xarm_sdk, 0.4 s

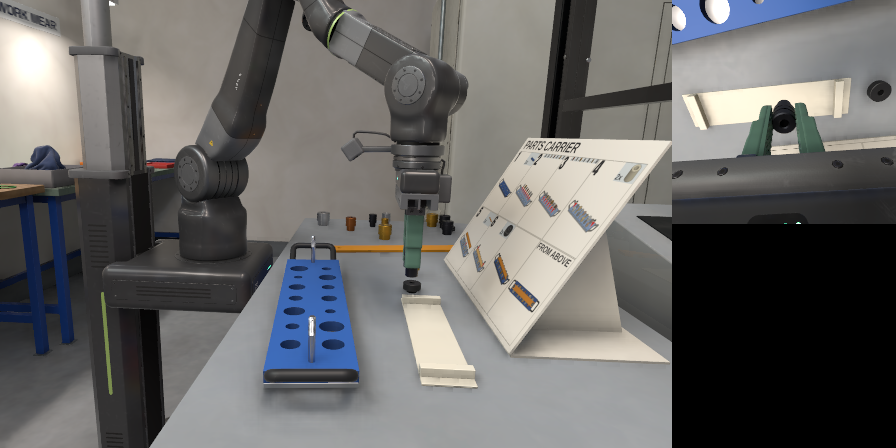R 455 -350 101, 0 0 -100, 2 100 0, 22. Base. Camera 380 -954 264, -5 98 -20, 100 6 2
arm.set_servo_cartesian([454.5, -349.6, 101.1, -179.8, 0.2, 178.9])
arm.set_gripper_position(169)
base.move(0.0, 0.0, 0.0)

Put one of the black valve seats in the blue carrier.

arm.set_servo_cartesian([393.9, -264.4, 101.0, -180.0, 0.0, 179.0])
arm.set_gripper_position(0)
base.move(0.0, 0.1, 0.0)
